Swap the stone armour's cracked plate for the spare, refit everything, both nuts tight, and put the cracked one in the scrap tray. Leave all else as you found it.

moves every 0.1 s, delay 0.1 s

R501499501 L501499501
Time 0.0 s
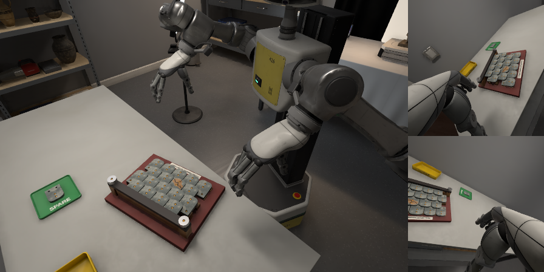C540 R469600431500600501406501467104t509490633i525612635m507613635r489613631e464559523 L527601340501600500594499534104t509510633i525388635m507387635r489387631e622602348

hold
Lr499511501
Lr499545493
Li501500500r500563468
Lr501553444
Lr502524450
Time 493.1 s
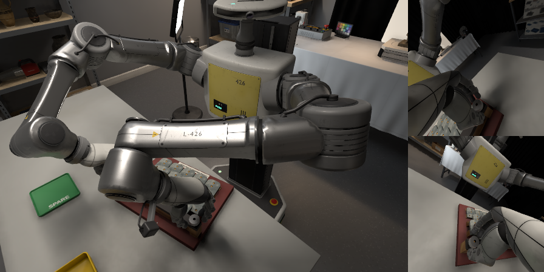C540 R434625363499600499588501547033t515527634i526575636m507576635r489545567e412554428 L487625328498600501412499452032t515473634i526425635m507424635r489457567e547558327

Lr500499503
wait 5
L501499501
hold
hold
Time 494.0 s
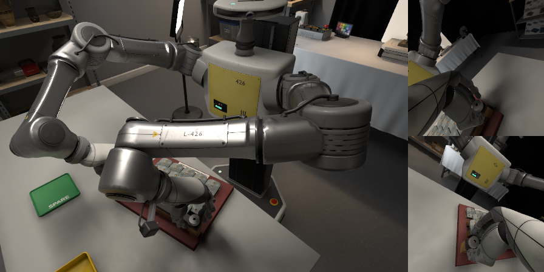C540 R434625363499600499588501547032t515526634i525575635m507575635r489544571e412554428 L487625328498600501412499452032t515473634i526425635m507425635r489456571e547558326

R501499501500481500500 L501499501500481500500
R501500501500461500500 L501499501500461500500e511500497
R502500500500452500500 L503499499501451500500e519498497
R503499500501451501500 L503499499501451500500e524498497
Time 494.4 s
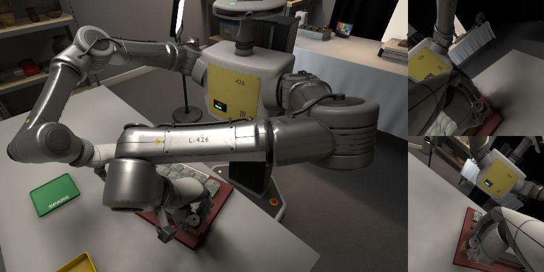C540 R433625362501600498560501580032t515526634i525575635m507575635r489544571e418556421 L488625327498600500441499419032t515473634i526425635m507425635r489456571e552557326

R502498501501451501500 L502498501501451500500e530498496
R502498502501451501500 L501497502501451501500e534495497
R501499502500451501500 L501498501501451501500e541501496
R501499503501451501500 L501499501501451501500
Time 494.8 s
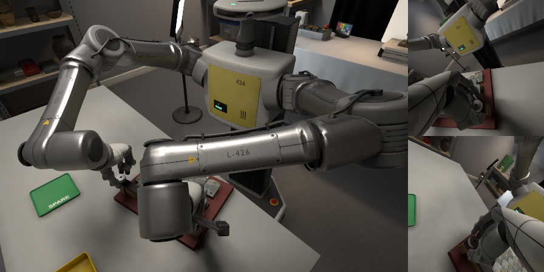C540 R434625362501600499495502600032t515526634i525575635m507575635r489544571e427552416 L488625327499600499506499400032t515473634i526425635m507425635r489456571e567555325

R501498502501451501500e515480501 L502499501501451501500
R501499502500451501500 L502498502501451501500
R500498502500451501500 L501497503501451501500e538483512
R499498502500451501500 L500498503501451501500e532477516
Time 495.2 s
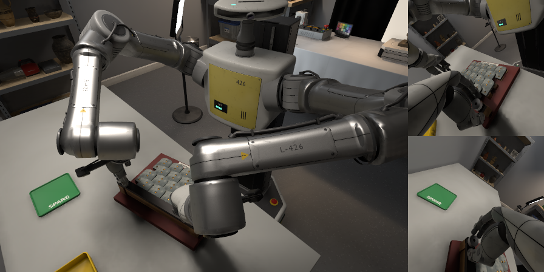C540 R434625361501600500432501573032t515526634i525575635m507575635r489544571e430543419 L489625327500600500569500427032t515473634i526425635m507425635r489456571e584550328

R499498502500451501500 L500499503500450500500e524469521
R500499502500453501500 L500499503500453500500e511459526
R500499502500464500500 L500498504500464502500
R500499502500476500500 L500498503499476502500
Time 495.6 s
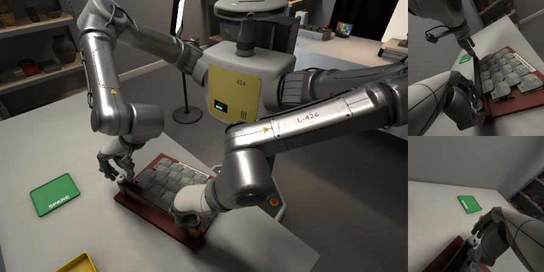C540 R434625361500600501402500519032t515526634i525575635m507575635r489544571e427536427 L490625328500600501598500482032t515473634i526425635m507425635r489456571e590535338

R500499501500483500500 L500499502499483501500e485471519
R500499501499484500500 L501499499499484500500e485476517
R500499502499484500500 L501499501500485500500e493487510
R500499503500484500500 L501499504500485500500e504503499
